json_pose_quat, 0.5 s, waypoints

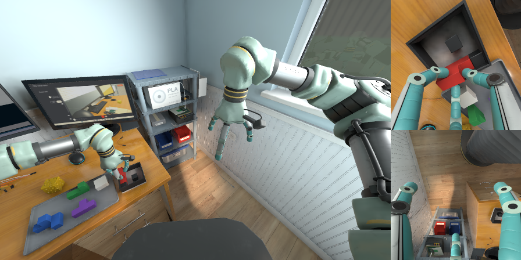R 433 -131 315, 0 0 -100, 0 100 0, 142, tips 0 -82 147, 71 41 147, -71 41 147. L 501 333 60, 1 2 -100, -90 -44 -2, 30, tips 0 22 146, 21 -12 146, -20 -12 146. Base. Camera 112 -5 612, 79 -5 -62, -7 -100 0
{"right": {"position": [0.433, -0.131, 0.315], "rotation": [0.002, -0.001, -1.000, 0.000], "gripper": 0.142, "thumb": [0.000, -0.082, 0.147], "index": [0.071, 0.041, 0.147], "middle": [-0.071, 0.041, 0.147]}, "left": {"position": [0.501, 0.333, 0.060], "rotation": [0.010, -0.849, 0.529, 0.000], "gripper": 0.030, "thumb": [0.000, 0.022, 0.146], "index": [0.021, -0.012, 0.146], "middle": [-0.020, -0.012, 0.146]}, "base": [0.000, 0.000, 0.000]}

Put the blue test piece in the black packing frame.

{"right": {"rotation": [0.001, -0.001, -1.000, -0.001]}, "left": {"position": [0.498, 0.337, 0.082], "rotation": [0.009, -0.855, 0.518, 0.000], "gripper": 0.038, "thumb": [0.000, 0.026, 0.146], "index": [0.024, -0.014, 0.146], "middle": [-0.023, -0.014, 0.146]}}
